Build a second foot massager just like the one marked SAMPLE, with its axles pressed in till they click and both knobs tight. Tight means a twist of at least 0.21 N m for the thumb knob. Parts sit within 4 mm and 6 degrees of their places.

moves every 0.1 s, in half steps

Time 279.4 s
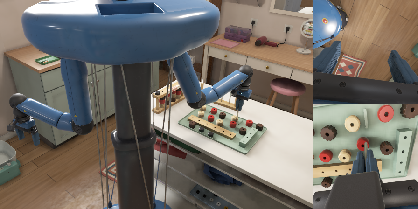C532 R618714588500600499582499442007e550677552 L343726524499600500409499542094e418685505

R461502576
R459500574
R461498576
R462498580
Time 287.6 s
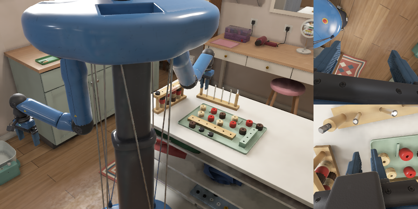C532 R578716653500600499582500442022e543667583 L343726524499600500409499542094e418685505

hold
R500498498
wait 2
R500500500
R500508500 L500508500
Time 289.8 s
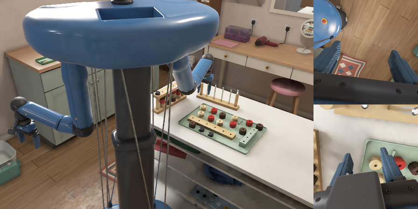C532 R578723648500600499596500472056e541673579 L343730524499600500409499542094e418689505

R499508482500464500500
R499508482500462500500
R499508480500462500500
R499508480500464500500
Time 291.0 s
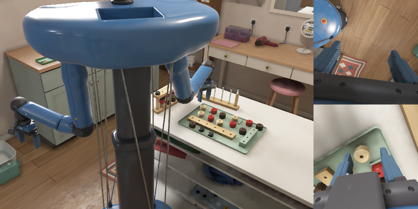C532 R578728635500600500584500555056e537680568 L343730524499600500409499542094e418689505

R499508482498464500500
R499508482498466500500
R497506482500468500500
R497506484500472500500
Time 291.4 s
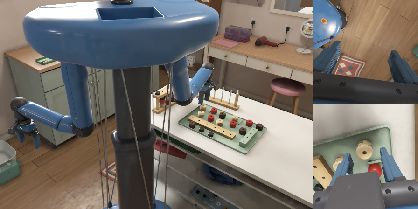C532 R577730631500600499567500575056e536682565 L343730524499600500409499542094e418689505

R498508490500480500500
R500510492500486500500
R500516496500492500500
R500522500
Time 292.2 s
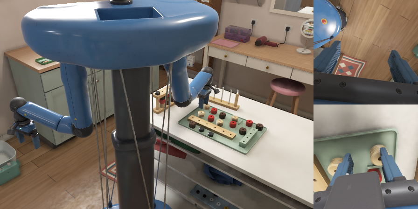C532 R577736630502600501560498580055e535682563 L342731523499600500409499542094e418688505

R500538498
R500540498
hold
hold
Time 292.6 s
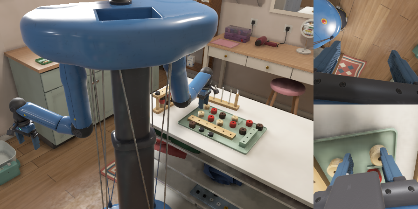C532 R577736630504600503560496580055e534683562 L342731523499600500409499542094e418688505

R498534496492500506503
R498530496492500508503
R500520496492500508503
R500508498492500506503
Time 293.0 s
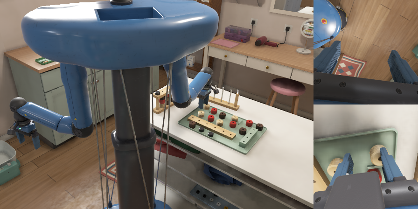C532 R577736630503600502560497580057e534683562 L342731523499600500409499542094e418689505

R502498498494500506503
R502490500496500504496
R500486500
R500484500
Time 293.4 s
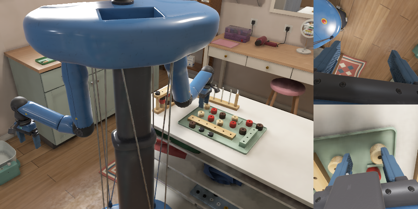C532 R577734630501600500560500580059e535683563 L343730524499600500409499542094e418689505

R502490500498500502505
R506498504
R512500509500500500500
R518500511
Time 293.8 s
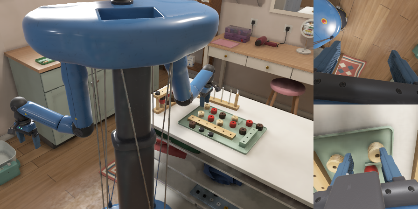C532 R579733631501600499560500580054e536682564 L343730524499600500409499542094e418689505

R519498513
R520498511
R514498507
R510500504
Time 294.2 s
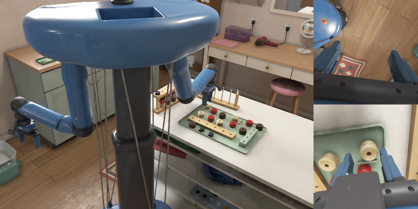C532 R583733633501600499560500580054e539680567 L343730524499600500409499542094e418689505

hold
R502500502
hold
hold
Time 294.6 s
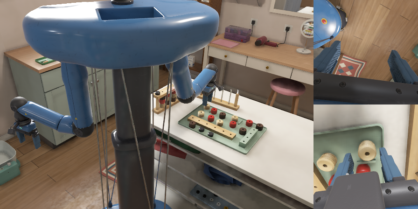C532 R583733634501600499560500580054e539680568 L343730524499600500409499542094e418689505

R500504500
R500510500
R500516500
R500522498
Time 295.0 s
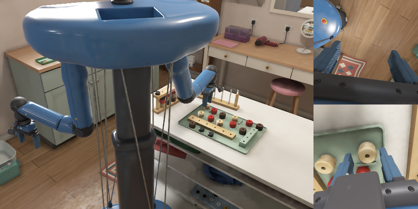C532 R583736634501600499560500580054e539680568 L343730524499600500409499542094e418689505

R502524500
R502524502
R502518502
R500512500
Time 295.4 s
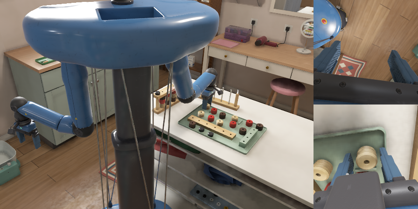C532 R584741634501600499560500580054e539679568 L343730524499600500409499542094e418689505

hold
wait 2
R500500500500500500460
R500500500500500500460
R500500500500500500460
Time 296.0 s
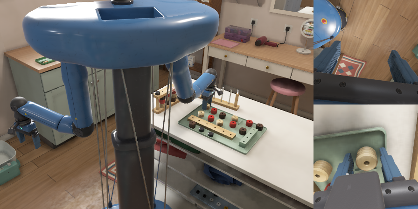C532 R584741634501600499560500580052e539679568 L343730524499600500409499542094e418689505

hold
R500498500500500500460
R500498500500500500490
R500500500500500500490
R500500500500500500490
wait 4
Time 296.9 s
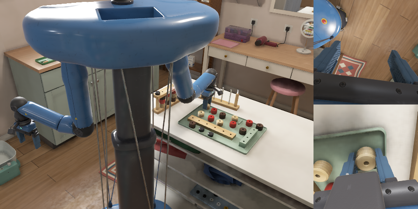C532 R584741634501600499560500580037e539679568 L343730524499600500409499542094e418689505

R500492500
R500482500
R500470500
R498460502
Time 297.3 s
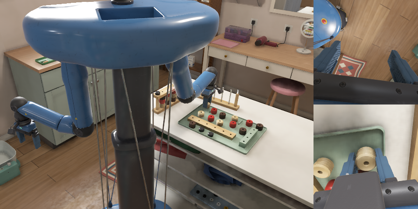C532 R584737634501600499560500580037e539679568 L343730524499600500409499542094e418689505

R500456506
R500456510
R499460516500498500500
R497466524
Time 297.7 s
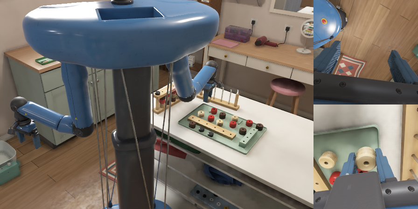C532 R583728636501600499559500581037e540678570 L343730524499600500409499542094e418689505

R493464534
R490456542500498500500
R490450546
R490446548
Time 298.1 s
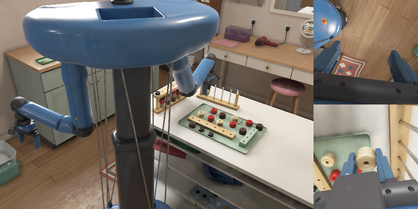C532 R582718645501600499558500581037e542674577 L343730524499600500409499542094e418689505

R490452544500498500500
R494460538
R500474534
R507484532
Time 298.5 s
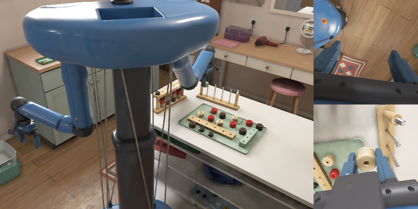C532 R581710654501600499558500582037e544668586 L343730524499600500409499542094e418689505

R515492531
R521498533
R524500535
R524500535
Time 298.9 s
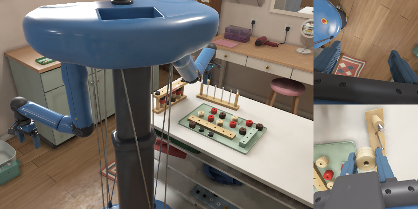C532 R585709662501600499558500582037e548661592 L343730524499600500409499542094e418689505

R523500531
R519500525
R513500517
R508498510
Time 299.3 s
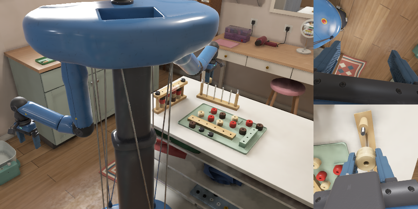C532 R589710667501600499558500582037e551654597 L343730524499600500409499542094e418689505

R504498504
hold
R500500500
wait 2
R500500500
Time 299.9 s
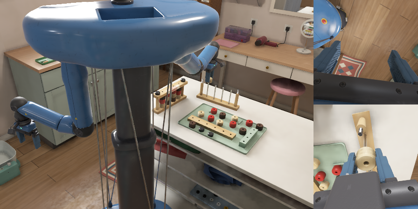C532 R589709668501600499558500582037e551653598 L343730524499600500409499542094e418689505

R498502502
R496504500
R496506498
R498506498
